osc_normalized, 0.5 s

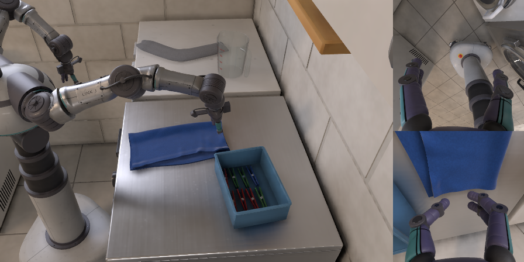R 357 -512 927, 26 6 -96, 58 78 21, 22, tips 0 -17 96, 8 16 96, -8 16 96. L 270 140 819, 0 0 -100, 0 -100 0, 83, tips 0 50 96, 8 -49 97, -8 -49 97. Camera -281 -983 1639, 56 48 -68, 66 -75 0

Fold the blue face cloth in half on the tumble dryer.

[-0.006, 0.029, 0.112, -0.024, 0.039, 0.012, 0.48, 0.000, 0.000, 0.000, 0.000, 0.000, 0.000, 0.000, 0.000, 0.000, 0.000, 0.000, 0.000, 0.000, 0.000, 0.000, -1.00, 0.000, 0.000, 0.000, 0.000, 0.000, 0.000, 0.000, 0.000, 0.000]
